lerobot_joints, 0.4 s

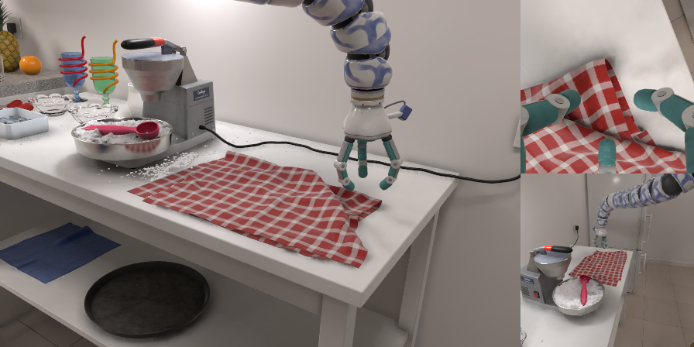R joints -19 15 32 4 41 -26 108, 698 -590 67, 9 -6 -99, -86 -51 -4, 56, tips 0 -36 147, 31 18 147, -31 18 147. Torso joints 827. Camera -137 -893 406, 78 51 -36, 56 -83 3
{"j1.pos": -19.0, "j2.pos": 14.7, "j3.pos": 31.7, "j4.pos": 3.9, "j5.pos": 41.0, "j6.pos": -25.6, "j7.pos": 108.1, "grip.pos": 39, "thumb_x.pos": 0.0, "thumb_y.pos": -35.8, "thumb_z.pos": 146.6, "index_x.pos": 31.2, "index_y.pos": 17.9, "index_z.pos": 146.7, "middle_x.pos": -31.0, "middle_y.pos": 17.9, "middle_z.pos": 146.6, "t1.pos": 826.9}

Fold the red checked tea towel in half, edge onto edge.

{"j1.pos": -21.6, "j2.pos": 14.1, "j3.pos": 33.6, "j4.pos": 4.4, "j5.pos": 43.7, "j6.pos": -26.5, "j7.pos": 109.0, "grip.pos": 40, "thumb_x.pos": 0.0, "thumb_y.pos": -36.2, "thumb_z.pos": 147.0, "index_x.pos": 31.6, "index_y.pos": 18.0, "index_z.pos": 146.8, "middle_x.pos": -31.4, "middle_y.pos": 18.1, "middle_z.pos": 146.7, "t1.pos": 807.2}
